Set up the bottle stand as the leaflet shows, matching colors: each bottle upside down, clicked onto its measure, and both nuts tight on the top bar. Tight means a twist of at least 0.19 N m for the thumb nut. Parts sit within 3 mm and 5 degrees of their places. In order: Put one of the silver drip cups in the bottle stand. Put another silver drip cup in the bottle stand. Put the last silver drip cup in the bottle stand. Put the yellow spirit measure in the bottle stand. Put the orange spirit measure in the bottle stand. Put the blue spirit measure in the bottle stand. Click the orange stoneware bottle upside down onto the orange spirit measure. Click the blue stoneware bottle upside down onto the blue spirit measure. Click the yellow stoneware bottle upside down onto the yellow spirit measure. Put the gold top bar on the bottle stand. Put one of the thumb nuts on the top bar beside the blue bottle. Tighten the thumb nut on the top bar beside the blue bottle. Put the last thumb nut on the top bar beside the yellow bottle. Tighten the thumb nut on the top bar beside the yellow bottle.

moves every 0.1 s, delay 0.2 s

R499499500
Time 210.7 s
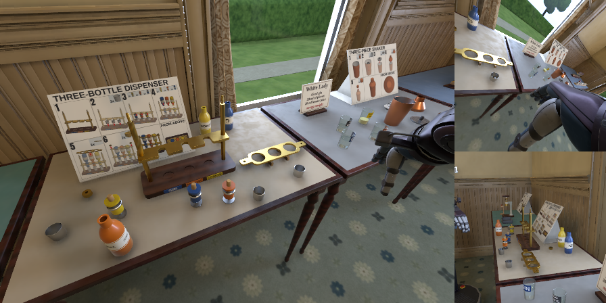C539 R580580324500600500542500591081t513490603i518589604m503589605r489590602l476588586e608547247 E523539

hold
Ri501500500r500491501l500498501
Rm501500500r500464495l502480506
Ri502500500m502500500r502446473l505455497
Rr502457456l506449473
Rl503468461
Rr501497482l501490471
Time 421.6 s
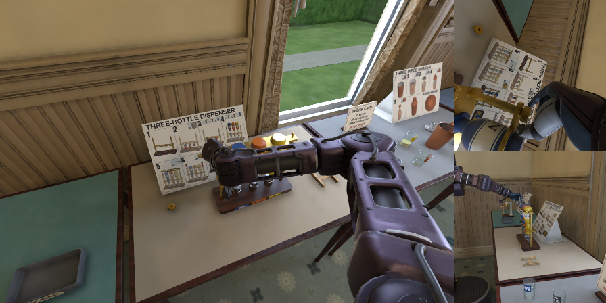C543 R494614365532557575409497541023t512515605i512564606m505536563r492534556l482533550e566573319 E477543

R502500499500479500500
R502499499500479500500
R502499499500481500500
R502499499500484500500
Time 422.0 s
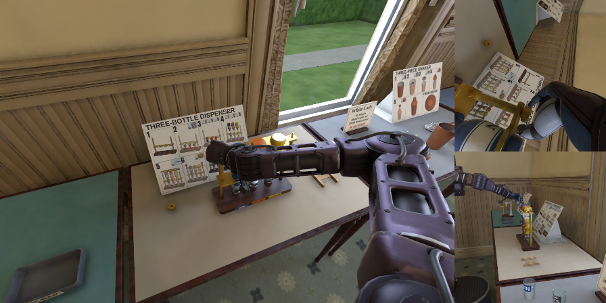C543 R494614365510557581401498514023t512515605i512564606m505536563r492534556l482533550e575571315 E477543

R501499499500489500500
hold
hold
hold
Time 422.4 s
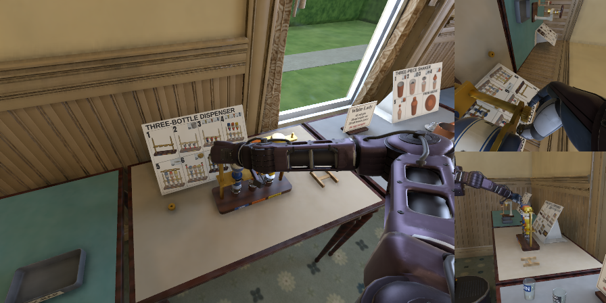C543 R494614365492557582400498492023t512515605i512564606m505536563r492534556l482533550e580568312 E477543

hold
hold
R499501499500499500500
hold
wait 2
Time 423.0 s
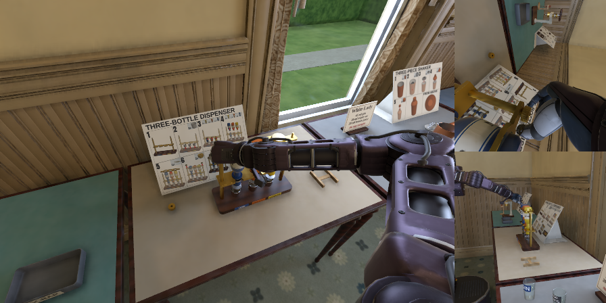C543 R494614365491557582401498490023t512515605i512564606m505536563r492534556l482533550e580567312 E477543

Rt500505500i500494500
hold
Rt500505500i500494500
Rt500505500i500496500
Rt500505500i500499500
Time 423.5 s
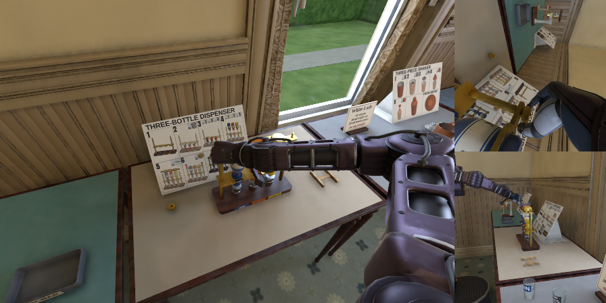C543 R494614365490557582401498490017t512519605i512560606m505536563r492534556l482533550e580567311 E477543

Rt500505500
Rt501507498i502489497
Rt503524491i505472489m500500498r500500498l500500498
Rt505537480i508460477m500500497
Rt506541476i510458474r500500497l501500498
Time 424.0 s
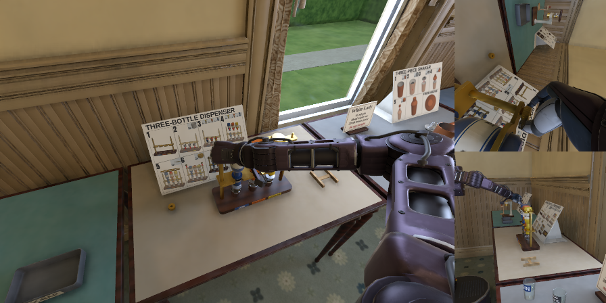C543 R494614365490557582401498490011t513523605i513558606m506536563r492534556l482533550e580567311 E477543

R500499498m500500497l501500498
Rr500500498
R499499497500503500500i510457473m500500497r500500498l500500498
R498499497500508500500t505537478r500500498l500500498
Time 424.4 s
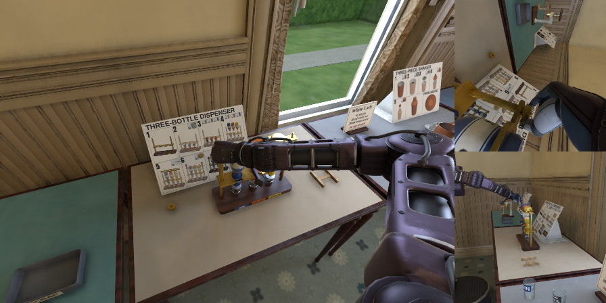C543 R494614365491557582401498490008t513526604i512558605m506537559r492534553l483533547e580567311 E477543

R497499497500512500500
R496499497500514500500m500500497r500500498l500500498
R497499496500511500500
R498499496500506500500
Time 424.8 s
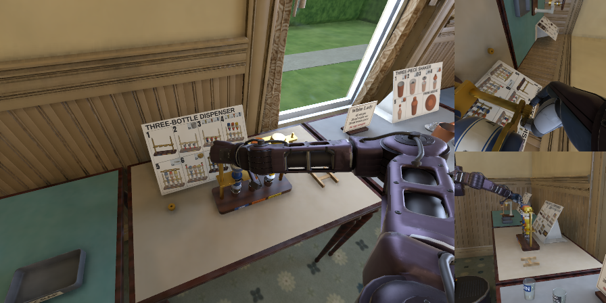C543 R495614365500557582400498502008t512527604i512558605m506537556r492534550l483533545e579569312 E477543

R498498496m500501498r500501498l500501499
hold
hold
R497498496500508500500
R496498496500516500500t508537477i510458474r499501499l500501500e483503510
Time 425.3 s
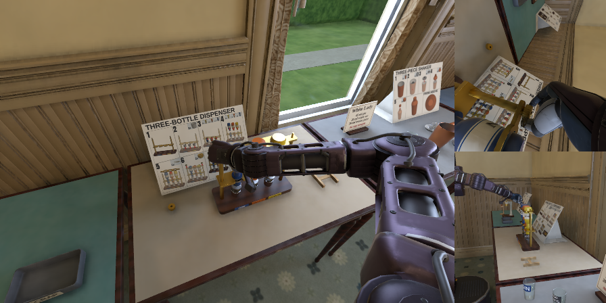C543 R495614365506557582400498509008t511526604i512557605m506537553r492535548l482534543e577570313 E477543

R495498496500521500500
R495498495500522500500
R494498493500521500500
R493498492500520499500
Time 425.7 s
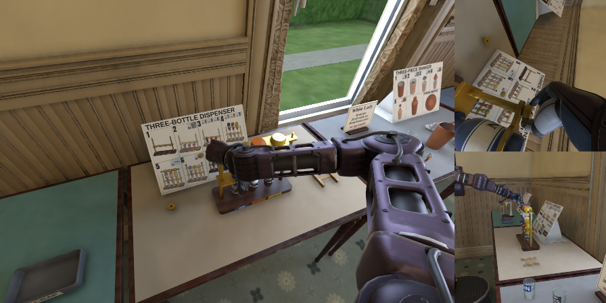C543 R495614366520557579404498526007t511528603i512556604m506538553r491536547l482535543e572571316 E477543

R493498491500513499500t507535479i509460476
hold
hold
R492497489500499500500
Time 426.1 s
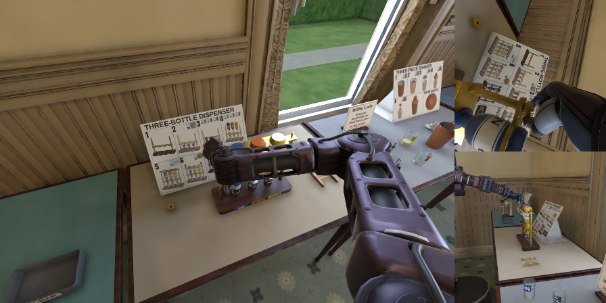C543 R495614365540557571414498550001t511531602i513553604m506538553r491536547l482535543e562574319 E477543

hold
Rt504518492i504478491
Rt500501500i500499500
Rt500498500i500502500
Rt500498499i500503499
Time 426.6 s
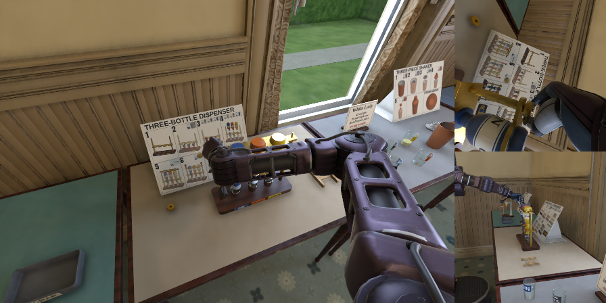C543 R495614365541557571414498552003t510530602i513554604m506538553r491536547l482535543e561575319 E477543

R495498494t502492500i500506500m500499502r500500501l500500501
Rt504491500i501507500m500499506r500497503l500499503
Rt504491501i501507501m500499507r500498505l500499502
Rt502495501i500501500r500499503l501499504
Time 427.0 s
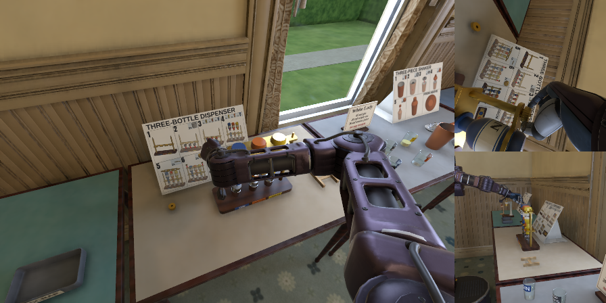C543 R494614364540557571414498551016t510521603i512562605m506537554r491536548l482535544e562575321 E477543

Ri500498500m500500504r500500502l500500503
Rt500501501r500500502
hold
Rr500500502l500500501
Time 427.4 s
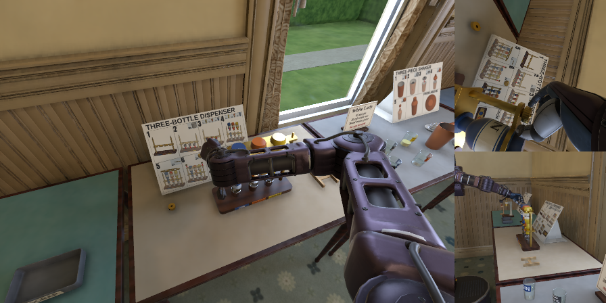C543 R494614364540557571414498551023t513514604i513564605m506536561r491534552l482534548e562575321 E477543

hold
Rm500500501r500500502l501499502
hold
R500499499500497500500
R500499499500491500500
R501499498500485500500
R502499498500481500500
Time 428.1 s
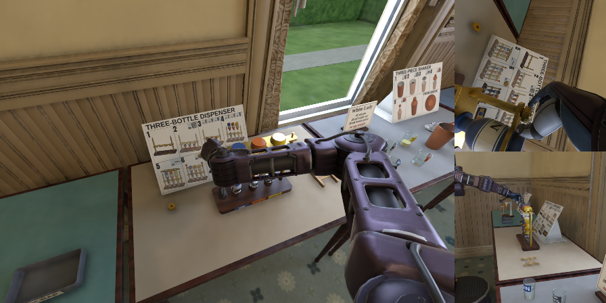C543 R494614364538558572412498548022t513515605i513564605m506536562r491533555l482533550e562575320 E477543

R503499498500480500500
R503499499500480500500
R502499499500480500500
R502499499500479500500
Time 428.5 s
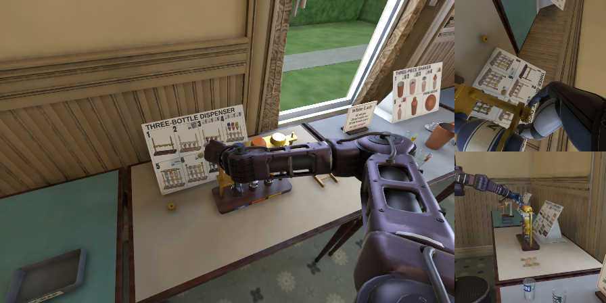C543 R494614365519557580403498525022t513515605i513564605m506536563r491533555l482533550e571572317 E477543

R502499499500480500500
R502499499500484501500e512488493
R501499499500489501500
hold
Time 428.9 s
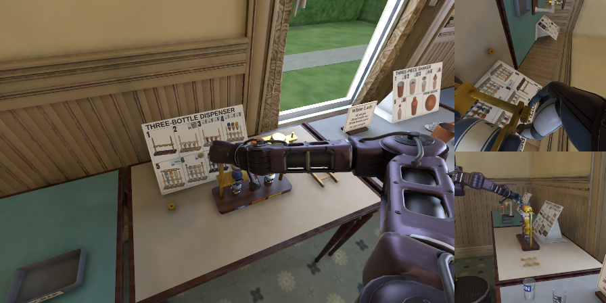C543 R494614365497557582400498498022t513515605i513564605m506536563r491533555l482533550e579569312 E477543

hold
hold
Rt500506500i500496500
hold
Rt500506499i500496500
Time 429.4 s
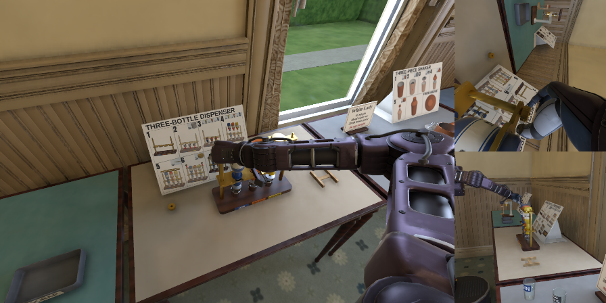C543 R495614365491557582400497491022t513516605i513563605m506536563r491533555l482533550e580567311 E477543

Rt500505499i500496500
Rt500505500i500496500
Rt500499500i500499500
Rt501515495i502483495m500500499r500500499l500500499
Rt503531486i505468486m500500497r500500497l500500498
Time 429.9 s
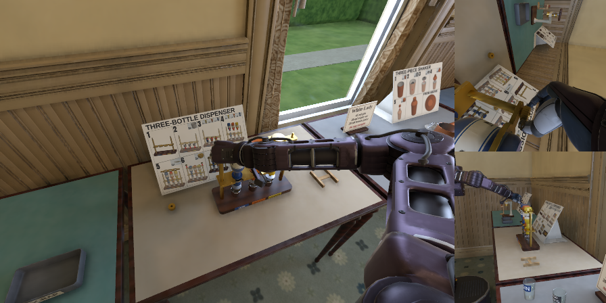C543 R494613365491557581400497491013t513522605i513559605m506536562r491533555l482533550e580567312 E477543

Rt506541476i508460476
Rt506539477m500500497l501500498
Rt506541476i507460476m500500497r500500498l501500498
Ri508460476r500500498
Rm500500497r500500498l500500498
hold
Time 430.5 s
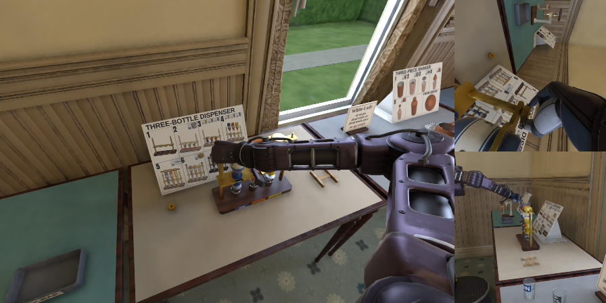C543 R494614365491557581400497491009t512525604i513557605m506536558r492533552l483533547e580567311 E477543

Rt507540476m500500497r500500498l500500498
hold
R498500499500505500500
R497500499500510499500m500501499r500501498l500501499
R497500499500514499500
R497500500500514500500
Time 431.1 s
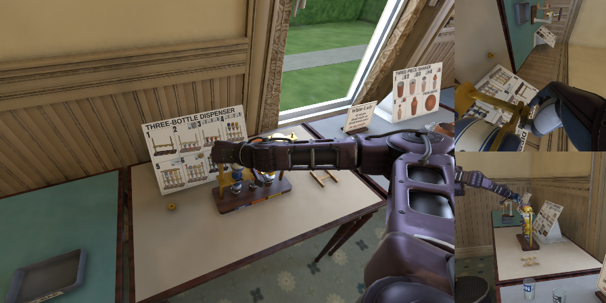C543 R494614365492557582400497493009t512525604i513557605m506536554r492533549l482533545e580567312 E477543

R498500501500509500500
Rm500501499r500501499l500501499
hold
hold
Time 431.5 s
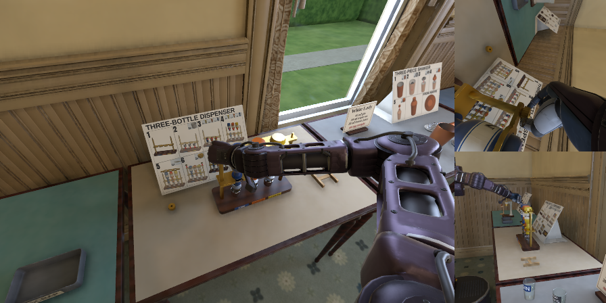C543 R494614364505558581400497508009t513526604i513557604m506537553r492534548l482534544e577570314 E477543

R498500502501509500500
R497500502501517500500r500501500
R496500503500521500500
R497500504500522499500
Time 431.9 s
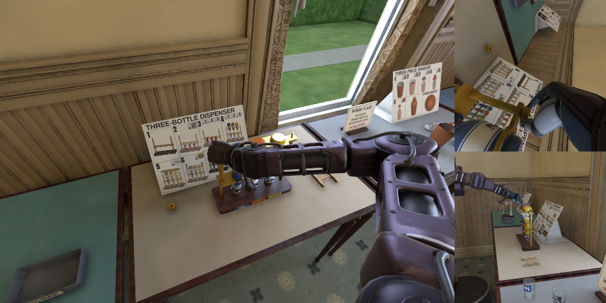C543 R494614364509558581401497512009t513526604i513557604m506538552r492535547l482535543e576570315 E477543

R498500504500522499500t508541475i507462478
R498500505501521499500
R500500507501515500500t505537477
Rt501532480i506465480
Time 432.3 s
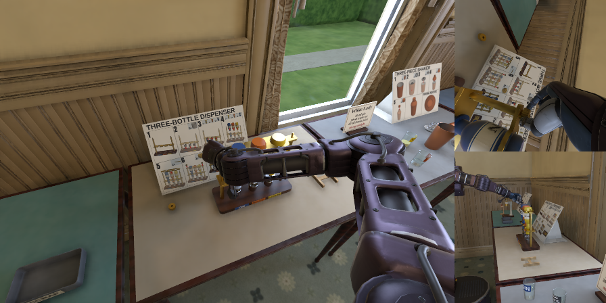C543 R494614364531558576408498539006t515528603i514555604m506538552r492536547l482535543e567574320 E477543

hold
hold
Rt501530483i505468483m500499501r500500501
Rt498514494i502483494m500499504r500500503l500500501
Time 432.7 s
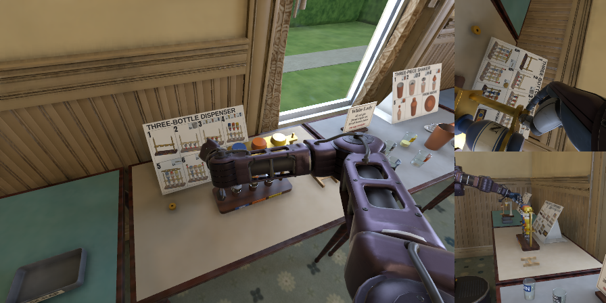C543 R493613364539558571413498550003t517530603i514553604m506538552r492536547l482535543e562576321 E477543

Rt496493501i499503501m499500506r500497504l500499504
Rt495486502i498511502m499499508r500499504
Rt494484501i497513501m500499506l500499503
Rt494487500i498510500m500500502r500500502
Rt499496500i500503500m500500502r500500502l500500501
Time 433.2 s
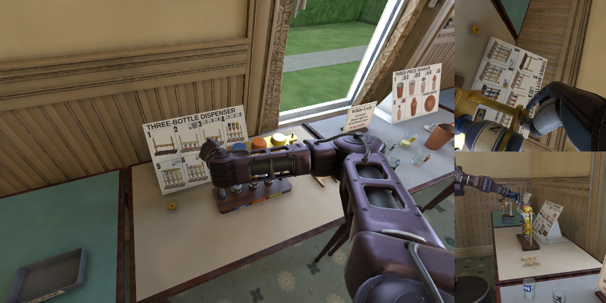C543 R494613364540557571414498550011t516524604i514557605m505537559r492534551l482534546e562576321 E477543

Ri500499500m500500501r500500503l501499503
Rt501502500
Ri500498500r500500502
hold
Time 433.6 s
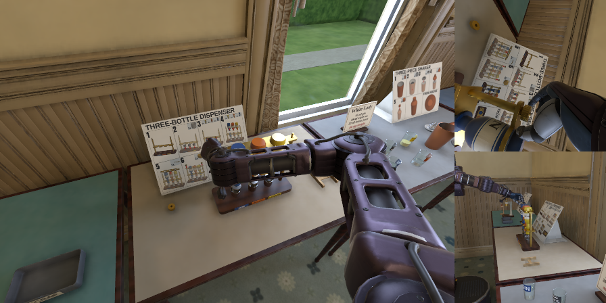C543 R494614365540557571414498551025t512513604i512565605m505536562r492534554l482533548e562575320 E477543

hold
R500500499500494500500
R501500498500488500500
R502500498500483500500e523492491
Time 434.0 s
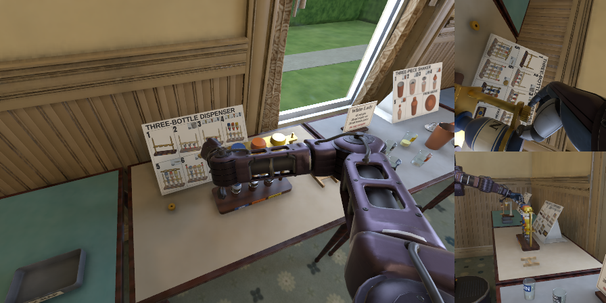C543 R494614365540557572414498550023t512514604i512564605m505536562r492534556l482533550e562575320 E477543

R502499498500480500500
R502499498500479500500
R502500498500480500500
R502500498500480500500
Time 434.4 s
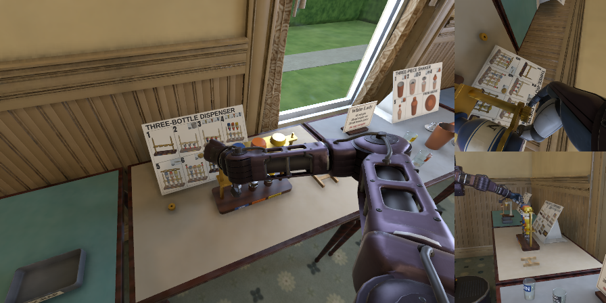C543 R494614365522557579404498528023t512514604i512564605m505536562r492534556l482533550e570573317 E477543

R502500499500480500500
R502499499500482500500
R501499499500486500500
R500499499500492500500
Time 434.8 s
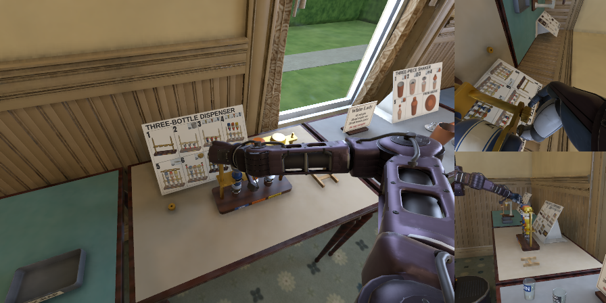C543 R494614365499557582400498501023t512514604i512564605m505536562r492534556l482533550e578570313 E477543

hold
R499500500500499500500
hold
hold
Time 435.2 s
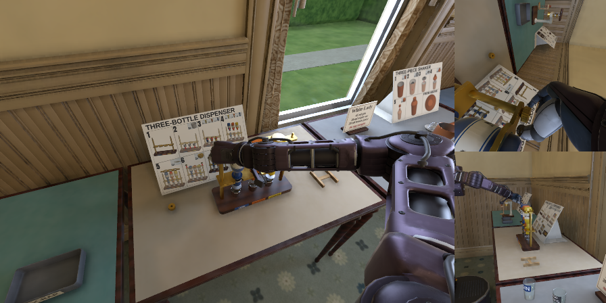C543 R494614365491557582400498491023t512514604i512564605m505536562r492534556l482533550e580568311 E477543

hold
Rt500504501i500495500
hold
Rt500504500i500495500
Rt500505500i500494500
Rt500505500i500499500
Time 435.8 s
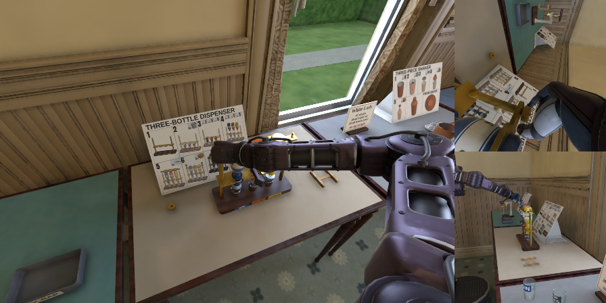C543 R494614365491557582400498490019t512517605i512560605m505536562r492534556l482533550e580568311 E477543

Rt500504500
Rt500505500
Rt501508498i502489498
Rt503524490i505472489m500500498r500500498l500500498
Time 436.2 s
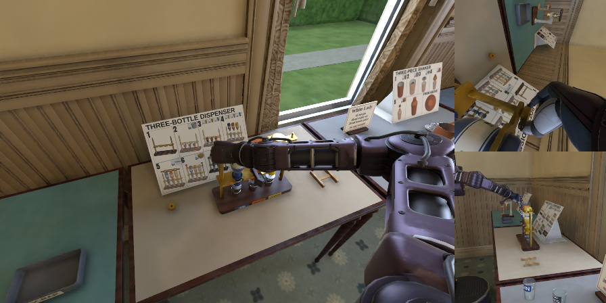C543 R494614365491557582400498490014t512521605i512559606m505536562r492534556l482533550e580568311 E477543

Rt505537480i508459477m500500497
Rt506541476i510458474r500500497l501500498
Rm500500497l501500498
Rr500500498
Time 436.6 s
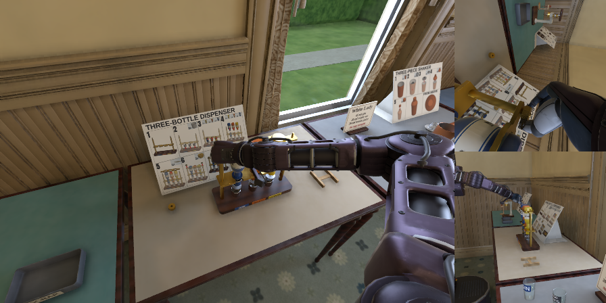C543 R494614365491557582400498490009t513525604i512557605m505537560r492534554l482533548e580568311 E477543

Rt506538477i510457473m500500497r500500498l500500498
Rr500500498l500500498
R498499496500501500500
R498499496500505500500t505537478m500500498r500500498l500500498
R497499496500510500500
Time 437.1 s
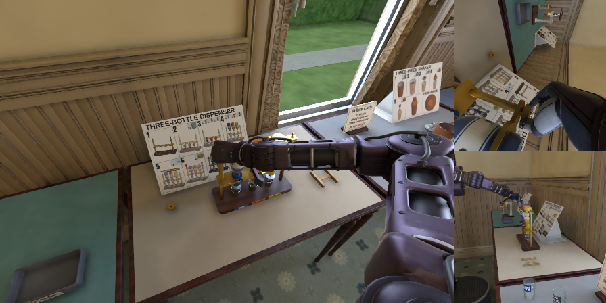C543 R494614365491557582400498491008t513526603i512558605m505537557r492534551l483533546e580568311 E477543

R496499496500513500500m500500498r500500498l500501499
R496499496500513500500
R497499496500508500500
Rt507538477i509458474m500501499r499501499l500501499
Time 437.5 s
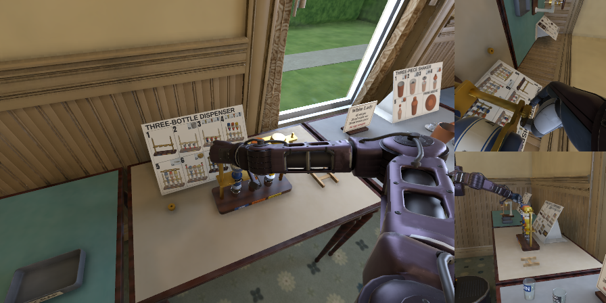C543 R494614365501557582400498502008t512526603i512557605m505537555r492534549l482533544e578570312 E477543

R498498495500501500500
Re500496501
hold
Rr500501499l500501500
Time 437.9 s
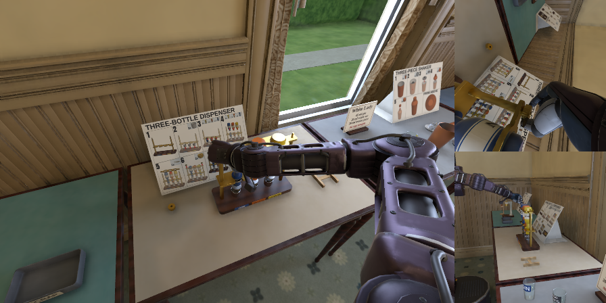C543 R494614365506557582400498509008t511526603i513557605m505537553r492534548l482534543e577571313 E477543

hold
R497499495500504500500
R496499494500512500500
R495499494500518500500
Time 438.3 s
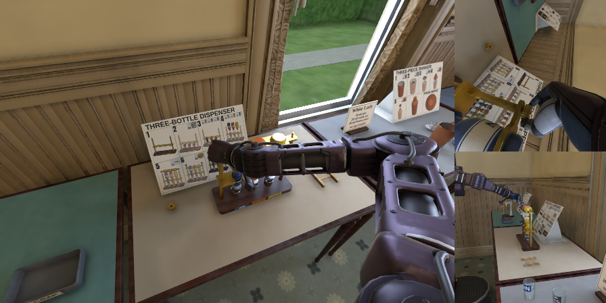C543 R494614365507557582400498510008t511526604i513557605m505538553r491535547l482535543e576570313 E477543

R494499494500521499500
R494498494500521499500
R493498493500521500500i509460475r500501500
R493497491500517500500
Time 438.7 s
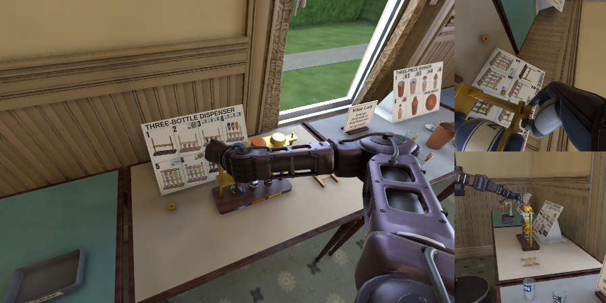C543 R494614365523557579405497530008t510527603i513556605m505538553r491535547l482535543e570573316 E477543

R493498491
hold
hold
Rt507530486i506468485
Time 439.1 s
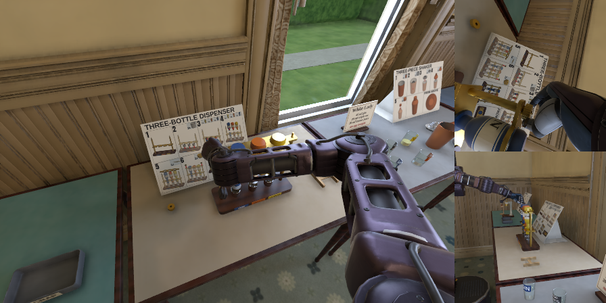C543 R494614364540557571414497551007t509527603i513555604m505538553r492536547l482535543e562575319 E477543

Rt502511497i502488497
Rt500499500i500501500
Rt501498500i500503500
Rt501497499i500504500
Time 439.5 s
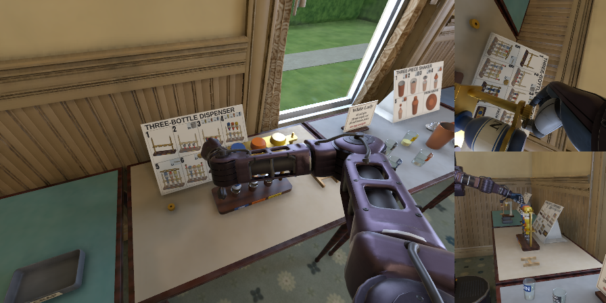C543 R494614364540557572414497551009t508525604i513556605m505538553r492536547l482535543e562576319 E477543

Rt503491500i500508500m500499504r500498502l500498502
Rt504490500i500509500m500500505r500499503l500499502
Rt503493500i500503500m500500505r500498506l500498504
R500499499t502499500i500498500m500500505
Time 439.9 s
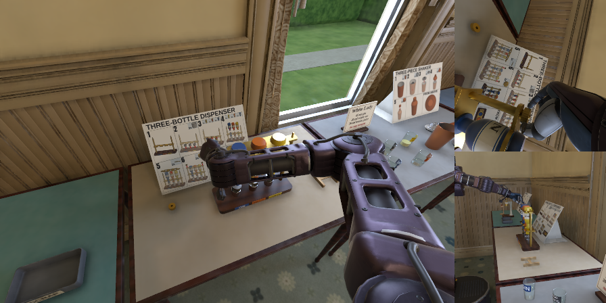C543 R493614364540557572414498550020t510518604i512563605m505537555r492535548l482534544e562576321 E477543

Rm500499504r500500503l500500501
Rr500500502l501500501
Rr500500502l501500501
Rm500500501
Rl500500501
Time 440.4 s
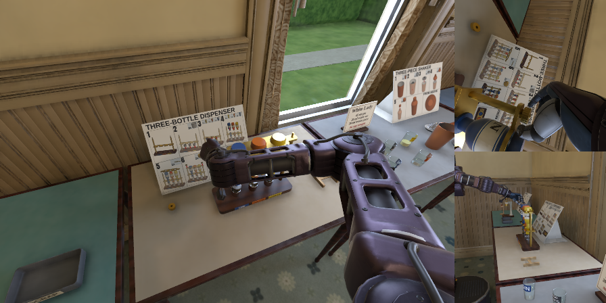C543 R494614364540557571414498550023t512515604i512563605m505536562r492534554l482533547e562576321 E477543

R500500499500497500500l500500501
R501499499500491500500l500500501
R502499498500486500500l500500501
R503499498500482500500l500500501e524491490
R503500499500480500500
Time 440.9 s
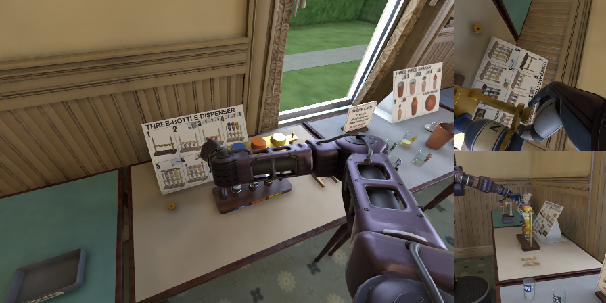C543 R494614364537557573411498546023t512515604i512563605m505536562r492534555l482533549e564575320 E477543

R503499499500479500500
R502499500500479500500
R502499500500480500500
R502500500500481500500
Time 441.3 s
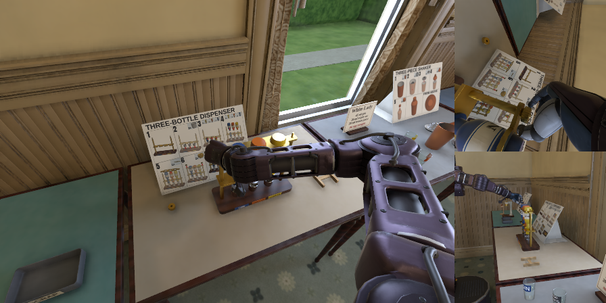C543 R494614364516557580402498521023t512515604i512563605m505536562r492534555l482533550e573572316 E477543

R502499500500484500500
R502499500500489501500
hold
R499500499500498500500
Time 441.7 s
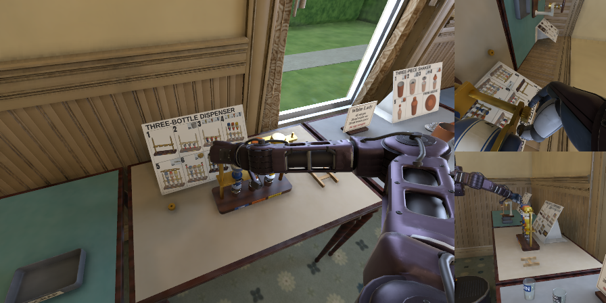C543 R494614365495557582400498495023t512515604i512563605m505536562r492534555l482533550e580569312 E477543

hold
hold
Rt500504500i500496500
hold
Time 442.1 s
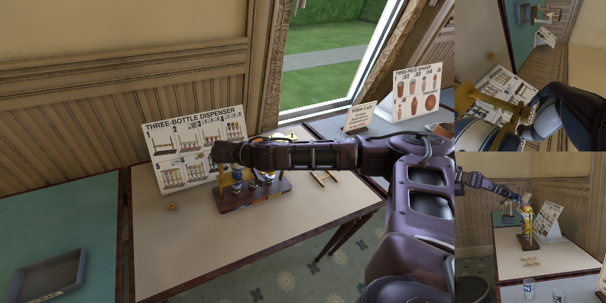C543 R494613365491557582401498490023t512515604i512563605m505536562r492534555l482533550e581568311 E477543

Ri500496500
Rt500503500i500496500
Ri500496500
Rt500503500i500501500
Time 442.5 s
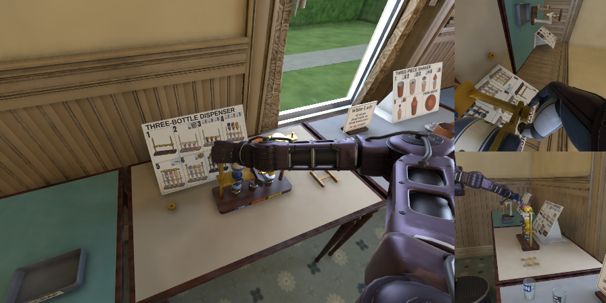C543 R494613365491557582401498490017t512518604i512560605m505536562r492534555l482533550e581568311 E477543

Rt500503501
Rt500503501
Rt500503500
Rt500505500
Rt500505500
Rt501516495i502484496m500500499r500500499
Rt504531485i505469487m500500497r500500497l500500498
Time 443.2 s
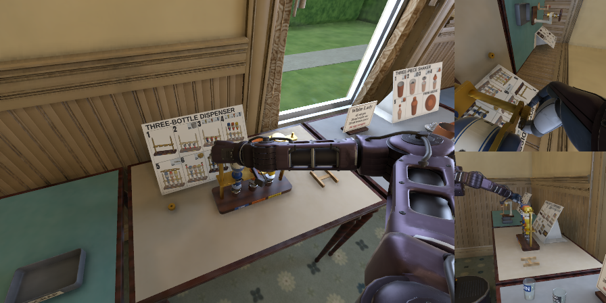C543 R494613365491557582400498490013t512523605i512561605m505536562r492534555l482533550e580568311 E477543

Rt507541474i508459477
Rm500500497l501500498
Rt506541475m500500497r500500498l501501498
R498499498500503500500r500500498
